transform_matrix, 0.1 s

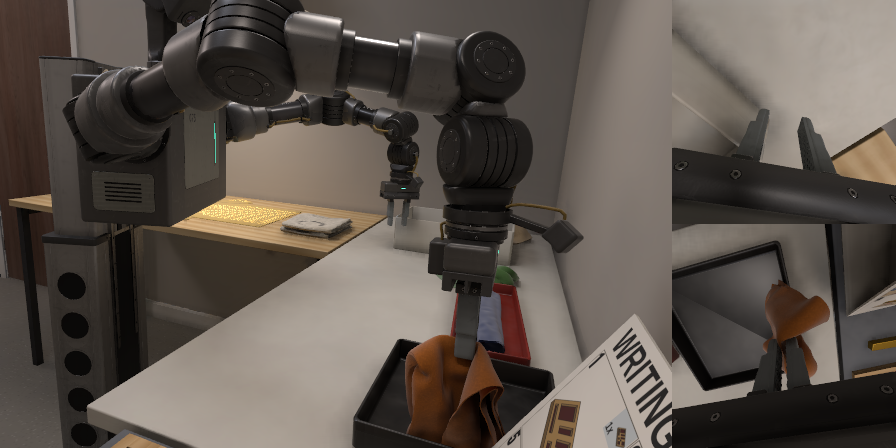R 604 -515 933, 2 -5 -100, -33 -94 5, 7. L 603 370 881, -1 0 -100, -96 -27 1, 34. Base. Camera 474 -973 1161, -4 98 -22, 100 5 5
right matrix: 0.944 -0.330 0.020 0.604 -0.329 -0.943 -0.055 -0.515 0.037 0.045 -0.998 0.933; gripper: 0.007
left matrix: 0.270 -0.963 -0.007 0.603 -0.963 -0.270 -0.002 0.370 0.000 0.007 -1.000 0.881; gripper: 0.034
base: 0.000 0.000 0.000

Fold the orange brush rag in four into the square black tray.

right matrix: 0.944 -0.330 0.015 0.610 -0.328 -0.942 -0.079 -0.499 0.040 0.070 -0.997 0.924; gripper: 0.005
base: 0.000 0.000 0.001
